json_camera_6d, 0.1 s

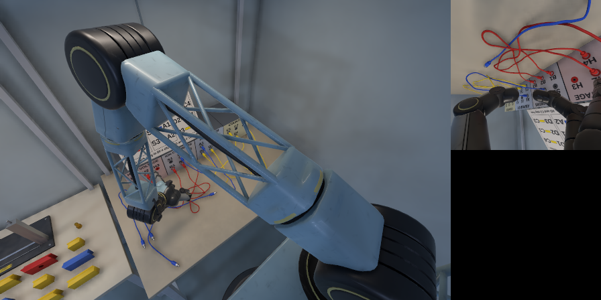R -216 173 927, 14 -6 99, -93 -34 12, 24, tips 0 -25 158, 30 125 156, 0 22 160, -30 125 157. Camera 952, 0 -67 -75
{"arm": {"position": [-0.216, 0.173, 0.927], "rotation": [-0.332, 0.938, 0.102, -0.932, -0.343, 0.117], "gripper": 0.024, "thumb": [0.000, -0.025, 0.158], "index": [0.030, 0.125, 0.156], "middle": [0.000, 0.022, 0.160], "ring": [-0.030, 0.125, 0.157]}}

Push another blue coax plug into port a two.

{"arm": {"position": [-0.222, 0.198, 0.905], "rotation": [-0.485, 0.855, 0.183, -0.806, -0.518, 0.287], "gripper": 0.024, "thumb": [0.000, -0.025, 0.158], "index": [0.030, 0.125, 0.156], "middle": [0.000, 0.022, 0.160], "ring": [-0.030, 0.125, 0.157]}}
